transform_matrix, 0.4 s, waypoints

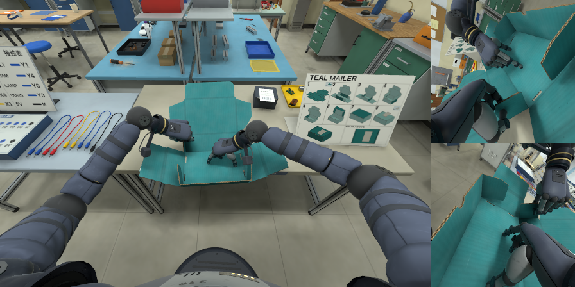R 495 -4 14, 0 2 -100, 14 99 2, 67, tips 15 -11 123, 22 99 126, 6 44 75, -10 40 66, -22 39 60. L 565 151 67, 42 2 -91, -4 100 0, 0, tips 17 -36 106, 19 -50 108, 6 -46 64, -10 -43 56, -22 -42 51. Base. Head 2 50. Camera 124 3 586, 64 3 -77, 4 -100 0
right matrix: -0.989 0.145 0.004 0.495 0.145 0.989 0.020 -0.004 -0.001 0.020 -1.000 0.014; gripper: 0.067; thumb: 0.015 -0.011 0.123; index: 0.022 0.099 0.126; middle: 0.006 0.044 0.075; ring: -0.010 0.040 0.066; little: -0.022 0.039 0.060
left matrix: -0.906 -0.038 0.421 0.565 -0.034 0.999 0.017 0.151 -0.422 0.001 -0.907 0.067; gripper: 0.000; thumb: 0.017 -0.036 0.106; index: 0.019 -0.050 0.108; middle: 0.006 -0.046 0.064; ring: -0.010 -0.043 0.056; little: -0.022 -0.042 0.051
base: 0.000 0.000 0.000
head: 0.043 0.881

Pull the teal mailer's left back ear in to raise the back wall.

right matrix: -0.986 0.169 0.005 0.488 0.169 0.986 -0.003 -0.007 -0.005 -0.002 -1.000 0.073; gripper: 0.066; thumb: 0.015 -0.011 0.124; index: 0.015 0.100 0.126; little: -0.021 0.039 0.060
left matrix: -0.805 -0.026 0.593 0.530 -0.023 1.000 0.012 0.148 -0.593 -0.004 -0.805 0.047; thumb: 0.021 -0.058 0.091; index: 0.024 -0.030 0.090; middle: 0.006 -0.045 0.063; ring: -0.011 -0.043 0.055
